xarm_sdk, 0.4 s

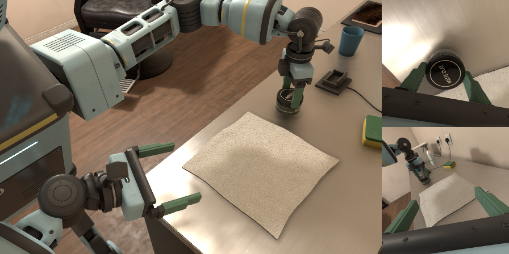R 393 239 160, 33 91 -24, 92 -37 -16, 110. L 377 692 61, 0 0 -100, 74 -67 0, 71. Camera 680 -2 631, -52 50 -69, 73 68 -5
right.set_servo_cartesian([393.0, 239.1, 160.4, -146.3, -73.6, 35.4])
right.set_gripper_position(850)
left.set_servo_cartesian([376.9, 692.3, 61.4, 179.8, -0.1, 47.9])
left.set_gripper_position(548)

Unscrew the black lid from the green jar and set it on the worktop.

right.set_servo_cartesian([394.7, 263.2, 155.9, -144.6, -77.8, 36.6])
left.set_servo_cartesian([380.3, 634.4, 116.6, 179.9, -0.2, 40.9])
left.set_gripper_position(470)
